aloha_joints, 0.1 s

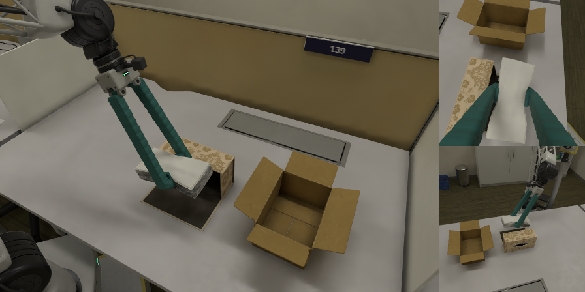R joints -28 -11 126 -27 61 84, 528 68 159, 29 -29 -91, -69 -72 1, 67. Torso joints 130. Camera 493 -491 747, 21 70 -68, 95 -30 -2
[-0.490, -0.195, 2.196, -0.466, 1.058, 1.467, 0.35, 0.130]

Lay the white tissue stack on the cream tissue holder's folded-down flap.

[-0.470, -0.168, 2.256, -0.463, 0.967, 1.489, 0.32, 0.130]
